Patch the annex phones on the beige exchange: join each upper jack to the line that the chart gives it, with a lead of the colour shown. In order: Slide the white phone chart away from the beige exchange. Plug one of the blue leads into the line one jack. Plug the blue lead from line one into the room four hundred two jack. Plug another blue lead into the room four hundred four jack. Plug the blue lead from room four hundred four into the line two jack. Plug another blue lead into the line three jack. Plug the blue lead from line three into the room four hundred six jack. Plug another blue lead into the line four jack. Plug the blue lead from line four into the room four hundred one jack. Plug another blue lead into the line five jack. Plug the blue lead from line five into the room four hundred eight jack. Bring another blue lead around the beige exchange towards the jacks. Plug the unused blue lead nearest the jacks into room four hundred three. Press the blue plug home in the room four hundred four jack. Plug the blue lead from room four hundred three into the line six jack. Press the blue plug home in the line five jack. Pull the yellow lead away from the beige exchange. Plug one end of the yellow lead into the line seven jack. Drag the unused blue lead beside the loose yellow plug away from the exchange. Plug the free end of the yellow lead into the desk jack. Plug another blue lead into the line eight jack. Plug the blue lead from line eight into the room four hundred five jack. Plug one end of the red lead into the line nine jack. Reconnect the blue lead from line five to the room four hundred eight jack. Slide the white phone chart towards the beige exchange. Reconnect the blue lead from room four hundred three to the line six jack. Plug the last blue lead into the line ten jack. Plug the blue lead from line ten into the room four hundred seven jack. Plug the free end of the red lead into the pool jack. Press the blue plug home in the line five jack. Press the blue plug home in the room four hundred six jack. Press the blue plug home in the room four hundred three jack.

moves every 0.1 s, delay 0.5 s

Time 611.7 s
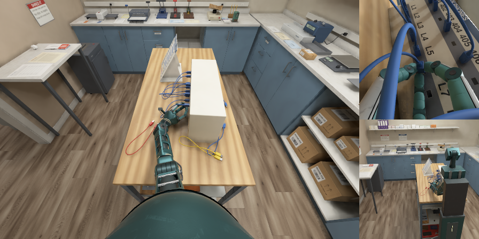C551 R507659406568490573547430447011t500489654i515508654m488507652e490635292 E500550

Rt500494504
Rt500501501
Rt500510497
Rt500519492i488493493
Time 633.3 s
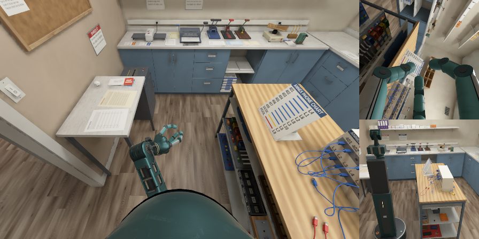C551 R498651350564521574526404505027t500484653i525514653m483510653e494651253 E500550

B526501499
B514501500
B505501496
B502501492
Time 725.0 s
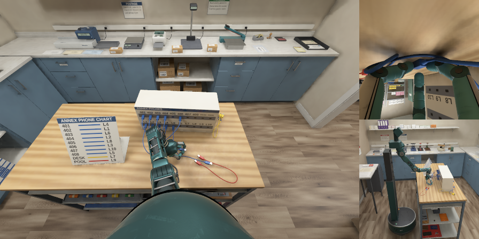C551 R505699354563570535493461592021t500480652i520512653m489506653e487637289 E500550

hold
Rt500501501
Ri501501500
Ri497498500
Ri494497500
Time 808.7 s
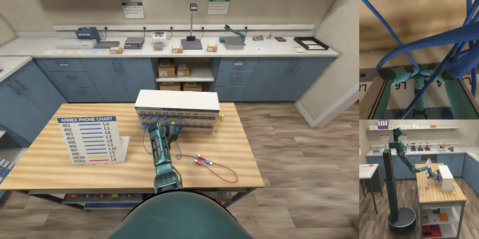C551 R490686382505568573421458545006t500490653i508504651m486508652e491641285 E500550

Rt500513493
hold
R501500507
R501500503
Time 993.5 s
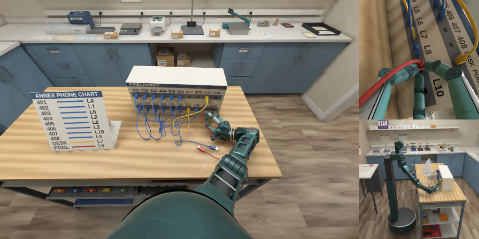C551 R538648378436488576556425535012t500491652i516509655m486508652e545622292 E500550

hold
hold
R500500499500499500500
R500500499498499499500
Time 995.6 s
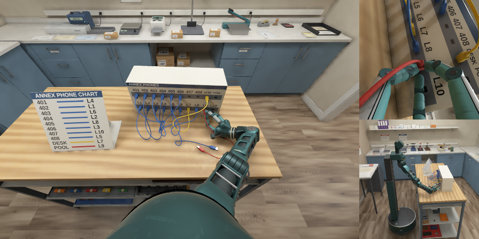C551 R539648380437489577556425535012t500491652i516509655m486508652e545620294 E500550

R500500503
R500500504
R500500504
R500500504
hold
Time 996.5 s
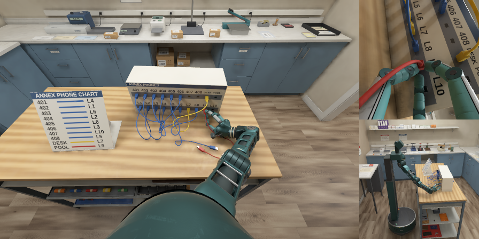C551 R539648381437489577556425535012t500491652i516509655m486508652e546617295 E500550

R497500503
hold
R498500503
hold
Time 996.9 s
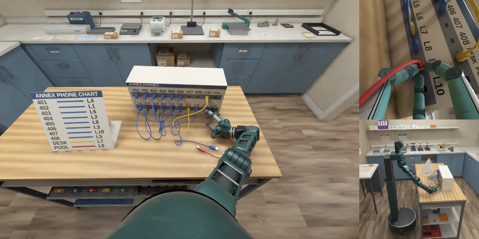C551 R539648381437489577556425535012t500491652i516509655m486508652e547617296 E500550

hold
R500500501
hold
R500500501
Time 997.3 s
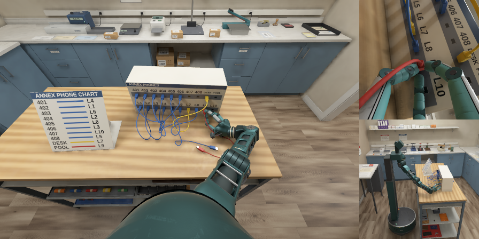C551 R539648381437489577556425535012t500491652i516509655m486508652e546618295 E500550

hold
hold
Rt500493500i506503500
Rt500490499i509505500
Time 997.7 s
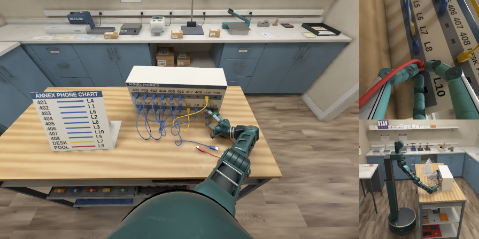C551 R539648381437489577556425535012t500491652i516509655m486508652e546618296 E500550

Rt500488499i511506500
Rt500495500i505503500
R500500499t500503501i499500499
Rt500506501
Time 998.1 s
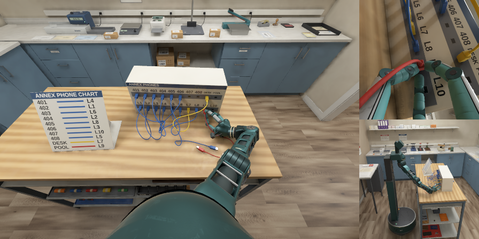C551 R539648381437489577556425535012t500491652i516509655m486508652e546618295 E500550

Ri497498499
Ri498499499
hold
Ri500500499
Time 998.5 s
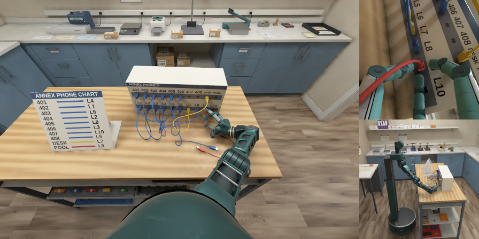C551 R539648381437489577556425535027t500480651i525515655m486508652e546618295 E500550

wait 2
R499500497
R498500495
R496499493
R495498494
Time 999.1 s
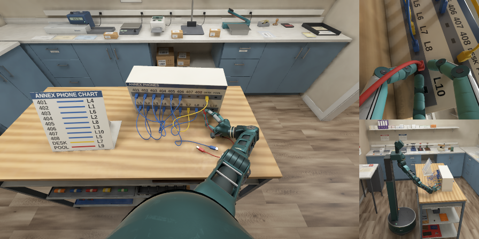C551 R539648381437489577556425535020t500486652i522513653m486508652e546618295 E500550

R496499496
hold
hold
hold
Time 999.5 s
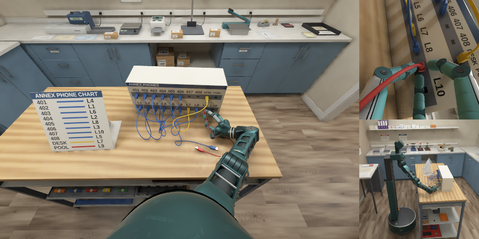C551 R539648380437490577556425535021t500486652i522513652m486508652e545620293 E500550

hold
R500500499
hold
hold
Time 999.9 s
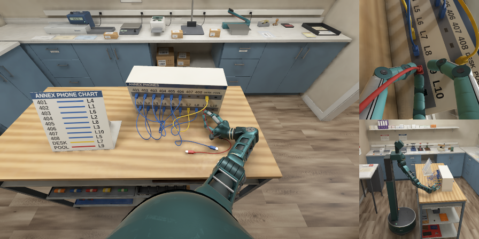C551 R537647379437490577556425535021t500486652i522513652m486508652e543624291 E500550

R500500499
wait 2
Rt500506500i492495500
Ri488493498
Rt500505500i488493497
Rt500506500i487492496
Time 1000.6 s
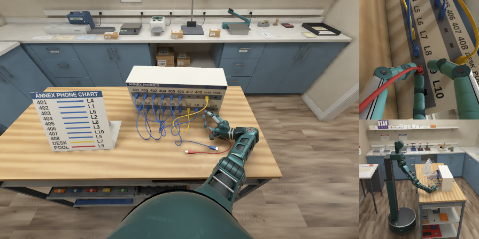C551 R537647378437489577556425535021t500486652i522513652m486508653e543624291 E500550

Rt500507499i487492495
Rt500508498i486492494
Rt500508496i486492493m501499500
Rt500509494
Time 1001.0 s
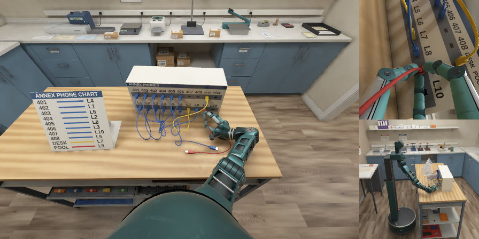C551 R538647378437490577556425535012t500490653i514508652m486508653e543625291 E500550

Rt500509491m502499499
hold
Rt500502500m500500499
Rt500503501
Rt500506501m501500500
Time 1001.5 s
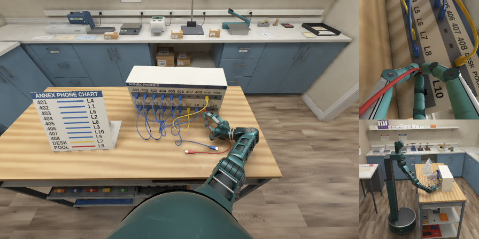C551 R538647378437489577556425535008t500491654i510506652m486508653e543625291 E500550

Rt500509498
R500501503t500512495m502499500
R500500505t500514491m503498500
R500499507
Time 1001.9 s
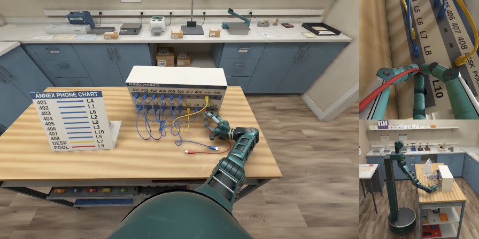C551 R538647378437489577556425535009t500489652i509505652m486508652e543625291 E500550

R500499509t500503497m501499499
R499499510t500504496
R499499511t500507495m502499498
R500500511t500511494
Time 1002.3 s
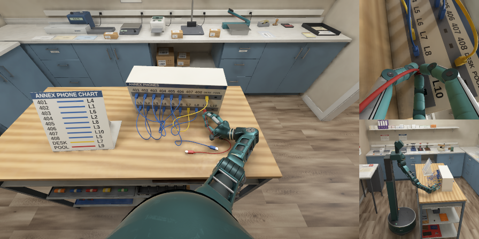C551 R538647378437489577556425535008t500489655i508505652m485508653e543625291 E500550

R500501512t500515494m503498499
Rt500518493
hold
R499500512
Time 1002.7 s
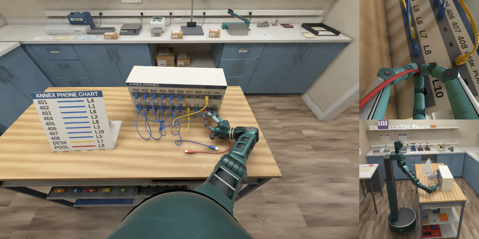C551 R538647380437489577556425536009t500488653i508504651m486508653e544622293 E500550

Rt500504498m501500500
Rt500506497
Rt500508496
Rt500512495m502499501
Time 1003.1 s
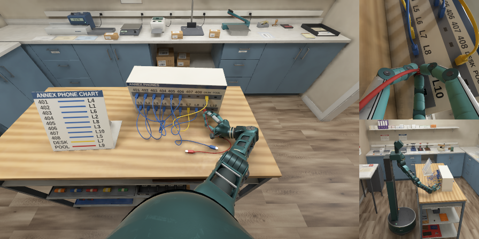C551 R538647381436489576555425536008t500489653i508505651m486508652e545620296 E500550

Rt500514494
R498499510t500517493m503498500
R497499510
hold
R497499511
R497499510t500504497m502499497
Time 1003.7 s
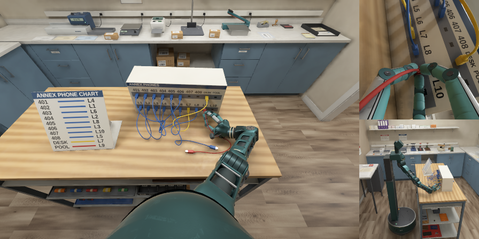C551 R538647381436489576555425536009t500489653i508505651m486508653e545620296 E500550

R497499509t500505495m502499496
Rt500507494
Rt500511493m505497496
Rt500514493m507496497
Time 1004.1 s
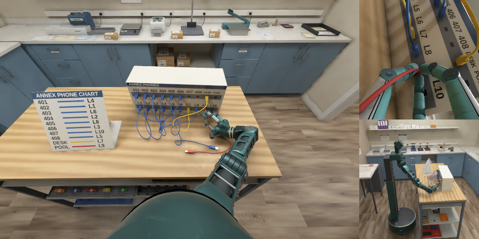C551 R538647381436490577555425536009t500490654i509505652m485509654e544621294 E500550

Rt500517493m509495498
R499501506
R499500504t500504500m503499501
R499500503t500506499m504498501
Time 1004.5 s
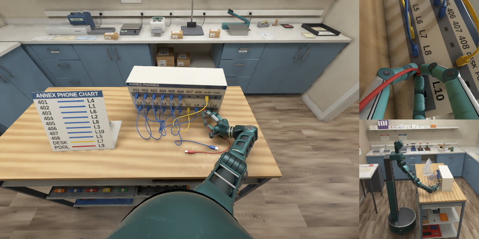C551 R537647382437489577556425535010t500488653i508505651m484509652e544621295 E500550

R500501502t500509497m505497499
R500500501t500512495m506496499
Rt500515492m507496497
R499500502t500517490m508495495
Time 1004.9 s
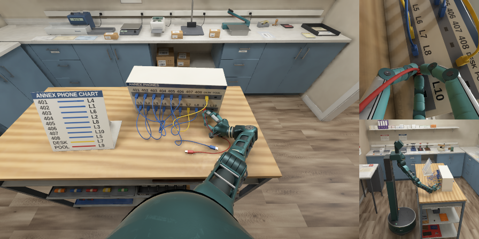C551 R537647382437489577556425535009t500489653i508505651m485509652e544621295 E500550

hold
hold
Rt500487500i509505499m502499498
Rt500489498m504498497
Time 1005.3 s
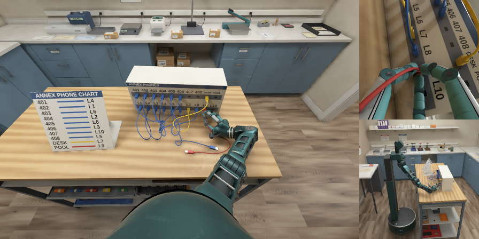C551 R537647380437489577556425535009t500489655i508505652m485509654e543622293 E500550

Rt500489497i509505499m504498497
Rt500495500i510506500m503498498
Rt500501502i508505501m502499500
Rt500504502i505503501m501499501
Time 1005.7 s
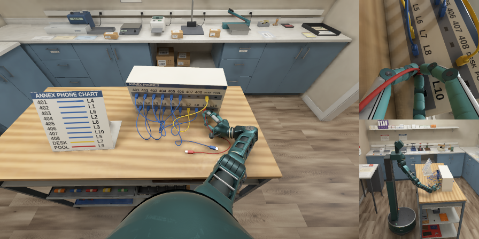C551 R537647380437489577556425535009t500489653i509505652m485509653e543623293 E500550

Rt500504501i502501501m500500502
Rm499501503
Rm498501503
hold
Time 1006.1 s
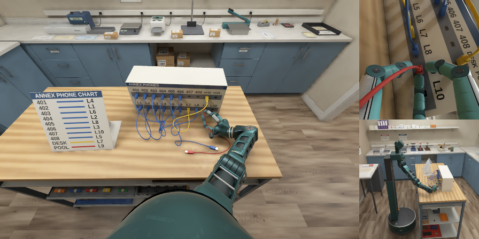C551 R537647380437490577556425535024t500477652i520512651m487507651e543622293 E500550

Rm500500499
Rm500500497
R500500500m498501497
R504499499m499500497
R508499498t500501500m501499499
R513498497500500499500t500502500m502499501
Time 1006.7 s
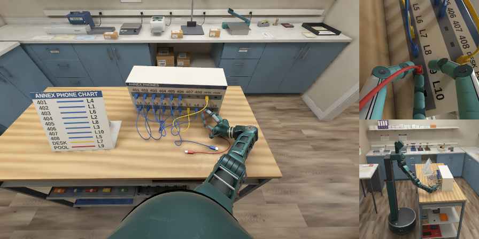C551 R537647380437489577556425535026t500482653i524514652m485509655e543622293 E500550

R516498495499500497500t500502499
R518495492499500495500i500500501
R516493490500500492500
R512488488500500488500
R507483487499500484500
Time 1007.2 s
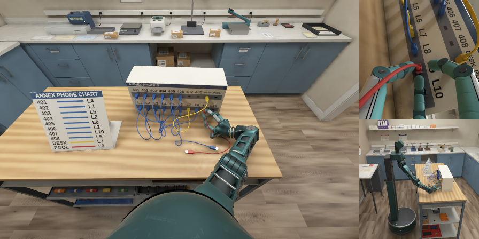C551 R539647380437489577556425535026t500482653i524514652m485509651e545621293 E500550

R504479484499500483500
R502479483499500484500
R501486488500500490500
hold
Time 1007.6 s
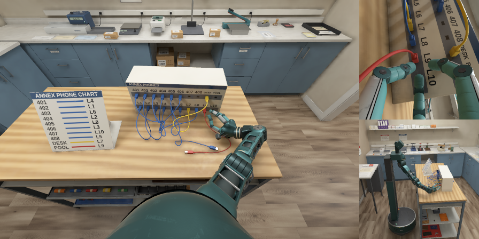C551 R545645377436494577550421536023t500484653i524514652m486508653e548620291 E500550

hold
hold
hold
R500499500
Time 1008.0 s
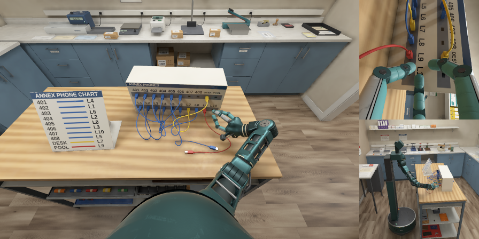C551 R548638371437510577531412537023t500484653i524514653m486508653e545627286 E500550

R500496500
R500492500e501493501
R500486500e500485500
R500480500e500479500
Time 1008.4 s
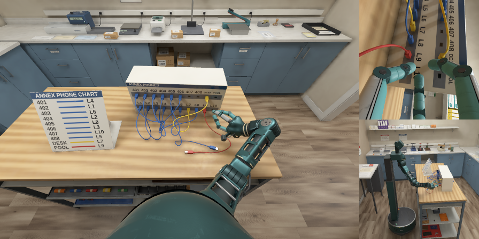C551 R548637370437512577528411537023t500484653i524514653m486508653e544628285 E500550

R499476500e500477501
R499472500e501476501
R500472500e501476501
R500476500e501477501
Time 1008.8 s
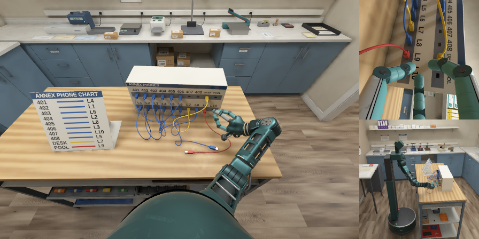C551 R548636370437512577528411536023t500484653i524514653m486508653e545627285 E500550

R500479500e500478500
R500479500e500478500
R500478499e500478500
R500477499e500477500
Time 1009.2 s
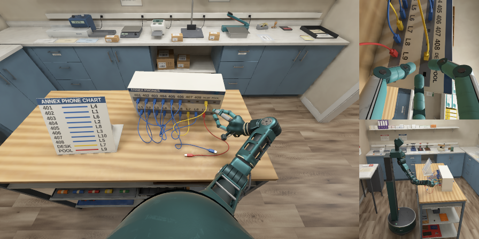C551 R548635370437512577528411536023t500484653i524514653m486508653e545627286 E500550

R500477500e500477500
R500478500e500477501
R500478500e500477501
R500477500e500477501
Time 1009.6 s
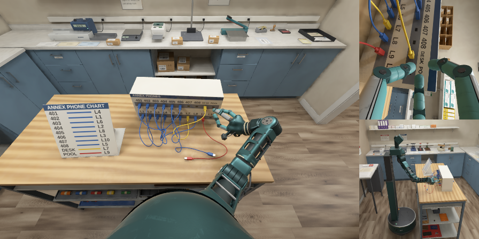C551 R548634370437512577528411536023t500484653i524514653m486508653e545627286 E500550

R500477500e500477501
R499477500e500477501
R499478500e500477500
R500480500e500477500
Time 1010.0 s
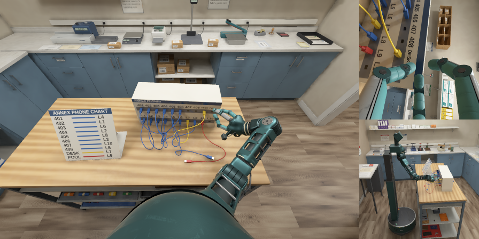C551 R548634370437512577528411536023t500484653i524514653m486508653e545627286 E500550

R500483500e500478500
R500488500e500484500
hold
hold
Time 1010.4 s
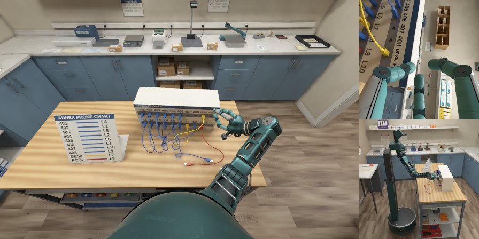C551 R548634370437512577528411536023t500484653i524514653m486508653e545627286 E500550

R500499500
hold
hold
R500504501498503500500
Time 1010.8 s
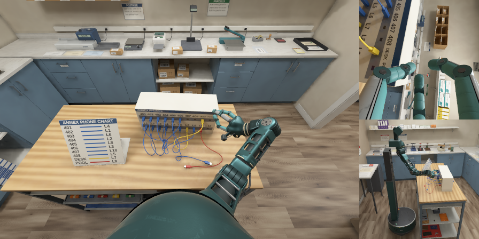C551 R548636370437512577528411536023t500484653i524514653m486508653e544627285 E500550

R501509502495506500500
R502516502492510500500
R503521502491513499500
R502524502490514499500
